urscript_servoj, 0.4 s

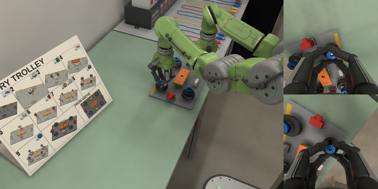R joints 15 -30 58 74 134 127 -91, 402 -285 51, 0 -1 -100, -86 -51 0, 8, tips 18 -14 147, 18 11 147, -18 7 146, -18 -7 147. L joints -35 31 13 50 140 117 -23, 521 -110 53, 0 1 -100, 95 -32 0, 0, tips 21 -1 141, 18 -9 148, -18 0 144, -18 9 148. Torso joints 816. Base. Camera 235 685 785, 31 -65 -69, -90 -44 0
servoj([0.2586, -0.5246, 1.0087, 1.2985, 2.3424, 2.2239, -1.5815]) # right
rq_move(239) # right
set_thumb([0.018, -0.014, 0.147]) # right
set_index([0.018, 0.011, 0.147]) # right
set_middle([-0.018, 0.007, 0.146]) # right
set_ring([-0.018, -0.007, 0.147]) # right
servoj([-0.6111, 0.5461, 0.2331, 0.8790, 2.4495, 2.0446, -0.4020]) # left
rq_move(255) # left
set_thumb([0.021, -0.001, 0.141]) # left
set_index([0.018, -0.009, 0.148]) # left
set_middle([-0.018, 0.000, 0.144]) # left
set_ring([-0.018, 0.009, 0.148]) # left
set_torso([0.816])
set_base([0.000, 0.000, 0.0000])

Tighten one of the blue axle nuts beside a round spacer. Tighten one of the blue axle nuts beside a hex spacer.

servoj([0.2543, -0.4898, 0.9481, 1.3399, 2.3193, 2.2578, -1.2026]) # right
rq_move(255) # right
set_thumb([0.018, 0.000, 0.141]) # right
set_index([0.018, -0.010, 0.137]) # right
set_middle([-0.018, -0.010, 0.137]) # right
set_ring([-0.018, 0.010, 0.137]) # right
servoj([-0.6083, 0.5518, 0.2266, 0.8738, 2.4575, 2.0347, -0.3945]) # left
set_thumb([0.019, -0.004, 0.140]) # left
set_index([0.018, 0.014, 0.136]) # left
set_middle([-0.018, 0.014, 0.136]) # left
set_ring([-0.018, -0.015, 0.136]) # left
